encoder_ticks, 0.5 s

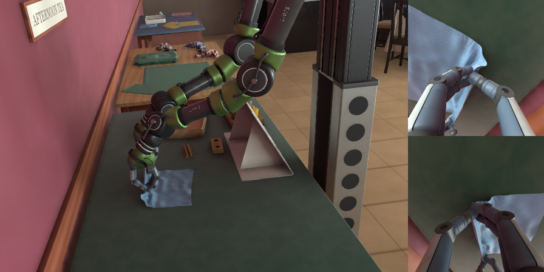R joints -15 11 59 -21 -30 -145, 576 -106 55, 7 7 -100, -99 9 -6, 0, tips 0 -4 145, 12 0 145, -12 5 147. L joints -20 16 52 -37 -35 -117, 585 73 52, 7 -7 -100, 96 28 5, 0, tips 0 -3 143, 12 -14 147, -12 -15 144. Torso joints 840. Base. Camera 454 1189 743, -7 -90 -42, -99 11 -7
1883,2178,2723,1810,1712,401,0,0,-4,145,12,0,145,-12,5,147,1820,2234,2639,1622,1647,712,0,0,-3,143,12,-14,147,-12,-15,144,840,0,0,2048

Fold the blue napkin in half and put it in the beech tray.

1874,2105,2901,1855,1605,352,0,0,16,134,12,-11,139,-12,-11,139,1809,2153,2833,1698,1543,622,0,0,-15,135,12,2,140,-12,-8,142,840,0,0,2048
